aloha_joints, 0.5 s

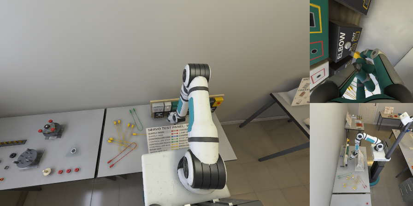R joints 10 64 117 -13 -29 -140, 538 -55 897, 46 3 -89, -72 60 -35, 20, tips 0 32 89, 11 -7 144, -1 -8 125, -11 9 145, 16 5 105. Torso joints 938. Base. Camera 16 176 1876, 59 -9 -80, -14 -99 0
[0.175, 1.116, 2.045, -0.235, -0.503, -2.444, 0.13, 0.000, 0.032, 0.089, 0.011, -0.007, 0.144, -0.001, -0.008, 0.125, -0.011, 0.009, 0.145, 0.016, 0.005, 0.105, 0.938, 0.000, 0.000, 0.000]

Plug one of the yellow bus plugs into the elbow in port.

[0.172, 1.150, 2.012, -0.232, -0.504, -2.445, 0.12, 0.000, 0.029, 0.100, -0.004, 0.003, 0.133, -0.012, -0.016, 0.108, 0.003, -0.003, 0.133, 0.020, 0.006, 0.094, 0.938, 0.000, 0.000, 0.000]
